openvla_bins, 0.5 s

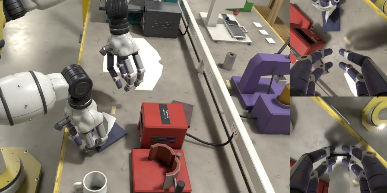R -236 184 1184, -3 70 71, -70 -52 49, 23, tips 30 -24 235, 29 24 235, -29 25 235, -29 -24 235. L -88 -66 1321, 8 87 48, -71 -29 64, 23, tips 30 13 235, 29 -36 235, -29 -36 235, -29 13 235. Camera 1842, 12 -76 -64

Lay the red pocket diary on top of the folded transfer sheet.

128 128 128 128 128 128 29 128 128 128 128 128 128 128 128 128 128 128 128 169 122 144 136 106 117 139 128 175 129 128 98 128 128 98 128 128 177 128
